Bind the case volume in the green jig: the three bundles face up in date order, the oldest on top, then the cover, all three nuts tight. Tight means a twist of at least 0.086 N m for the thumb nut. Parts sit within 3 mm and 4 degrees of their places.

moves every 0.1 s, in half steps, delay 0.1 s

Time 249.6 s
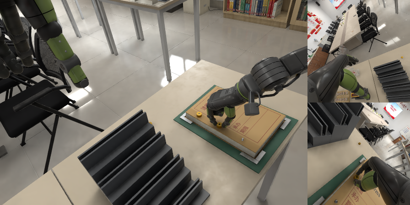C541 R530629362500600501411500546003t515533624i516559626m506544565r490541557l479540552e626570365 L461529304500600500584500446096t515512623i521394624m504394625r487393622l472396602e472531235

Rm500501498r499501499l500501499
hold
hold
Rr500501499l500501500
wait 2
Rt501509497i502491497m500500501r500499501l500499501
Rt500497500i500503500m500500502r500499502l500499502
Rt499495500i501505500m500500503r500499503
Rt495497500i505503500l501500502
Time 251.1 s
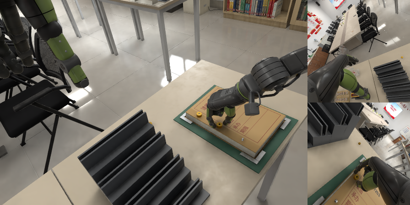C541 R530629362500600501411500547004t503533624i528559626m506545567r490541561l479541555e626570365 L461529304500600500584500446096t515512623i521394624m504394625r487393622l472396602e472531235

Rt511514497i493485495l500499501
Rt513508498i495489496
Ri496490496m500500501
Rt512509498r500500501
Rt511511497i495489495
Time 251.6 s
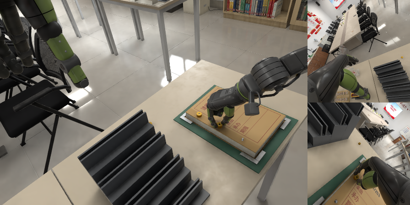C541 R530629362500600501411500547000t508536624i525556626m506545569r490541562l479540556e626570365 L461529304500600500584500446096t515512623i521394624m504394625r487393622l472396602e472531235

R500498496t511512495i495488494
Rt511513495i495487494
Rt510515494
Rt509516494
hold
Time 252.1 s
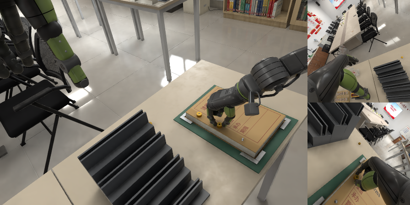C541 R530629362500600501411500547003t513533624i517559626m506545570r490541562l479540556e626570365 L461529304500600500584500446096t515512623i521394624m504394625r487393622l472396602e472531235

Rt503500500i499501500
Rt502496500i498504500
Rt502496500i499505500
Rt498497500i502503500
Rt491500500i507500500
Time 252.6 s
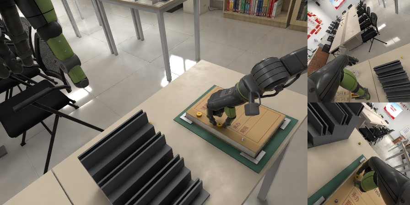C541 R530629361500600501411500546009t516529624i515563626m506545570r490541562l479540556e626570365 L461529304500600500584500446096t515512623i521394624m504394625r487393622l472396602e472531235

Rt487504500i511496500
Rt488506500i511494500
Rt495508499i505493499
Rt504511499i498489498
Rt511514498i494486496
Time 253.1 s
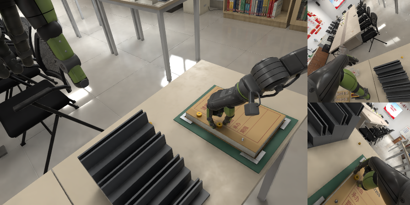C541 R530629362500600501411500547002t502534624i528558626m506545570r490541562l479540556e626570365 L461529304500600500584500446096t515512623i521394624m504394625r487393622l472396602e472531235

Rt513509499i494489497
Ri495490496
Rt512509497
Rt512510497i496489495
Rt512512496i495488495
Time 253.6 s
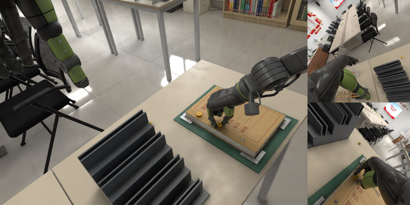C541 R530629362500600501411500547000t507536624i524556626m506545570r490541562l479540556e626570365 L461529304500600500584500446096t515512623i521394624m504394625r487393622l472396602e472531235

Rt512513495i495487494
hold
Rt511516494i498486494
Ri499485494
Rt504500500i497501500
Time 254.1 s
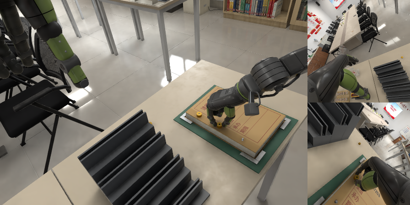C541 R530629362500600501411500546004t513533624i518559626m506545570r490541562l479540556e626570365 L461529304500600500584500446096t515512623i521394624m504394625r487393622l472396602e472531235

Rt503498500i499503500
Rt501496500i499504500
Rt499497499i500503499
Rt493498499i505501499
Rt488502500i510498500
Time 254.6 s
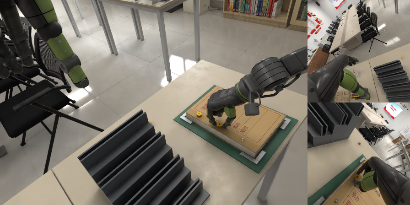C541 R530629362500600501411500547010t516529624i515563626m506545570r490541562l479540556e626570365 L461529304500600500584500446096t515512623i521394624m504394625r487393622l472396602e472531235

Rt487505500i512495500
Rt492507500i508494500
Rt501510499i501491498
Rt509513498i495487496
Rt512514497i493485495
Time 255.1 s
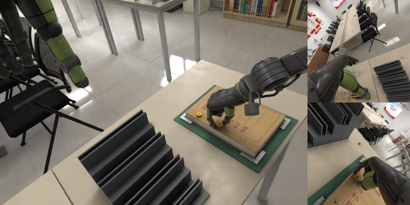C541 R530629362500600501411500547000t503535624i528557625m506545570r490541562l479540556e626570365 L461529304500600500584500446096t515512623i521394624m504394625r487393622l472396602e472531235

Rt513509499i495489497
Rt512509498i495490496
hold
Rt512511496i495489494
Rt512513495
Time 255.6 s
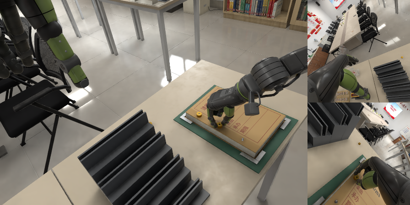C541 R530629362500600501411500546000t507535624i523556626m506545570r490541562l479540556e626570365 L461529304500600500584500446096t515512623i521394624m504394625r487393622l472396602e472531235

Rt512514495i496487495
hold
hold
Rt508517494
Rt503499500i499501500
